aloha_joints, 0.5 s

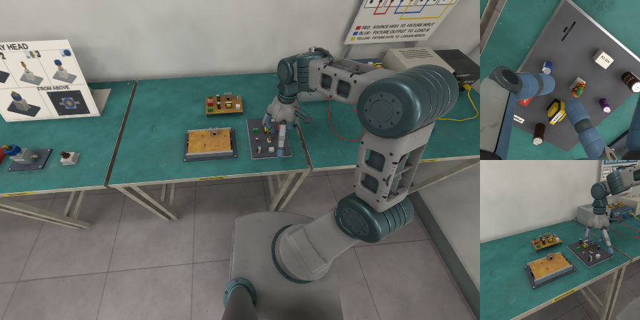R joints 58 -88 21 97 1 62 -61, 493 49 72, 0 -1 -100, 0 100 -1, 23, tips 0 -21 158, 124 0 139, 0 21 157, -124 0 138. Torso joints 493. Camera 7 168 649, 50 4 -86, 7 -100 0
[1.016, -1.528, 0.362, 1.700, 0.017, 1.086, -1.070, 0.14, 0.000, -0.021, 0.158, 0.124, 0.000, 0.139, 0.000, 0.021, 0.157, -0.124, 0.000, 0.138, 0.493]

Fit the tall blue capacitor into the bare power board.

[1.062, -1.512, 0.371, 1.743, -0.005, 1.029, -1.273, 0.14, 0.000, -0.021, 0.158, 0.123, 0.000, 0.139, 0.000, 0.021, 0.157, -0.124, 0.000, 0.138, 0.493]
